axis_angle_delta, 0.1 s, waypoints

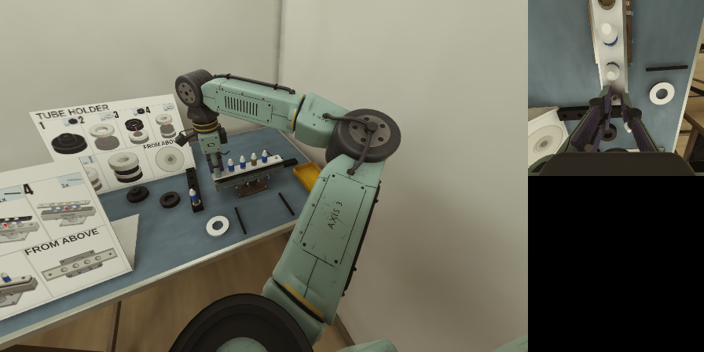R 691 4 120, 0 0 -100, -100 -6 0, 15. Base. Head -16 43. Camera 236 -23 493, 70 -20 -68, -28 -96 0

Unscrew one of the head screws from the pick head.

position: 0.1 -0.1 0.0; rotation: -0.04 0.04 1.00 0.5; gripper: 1.6
base: -0.1 0.0 0.0
head: 0.6 -0.5
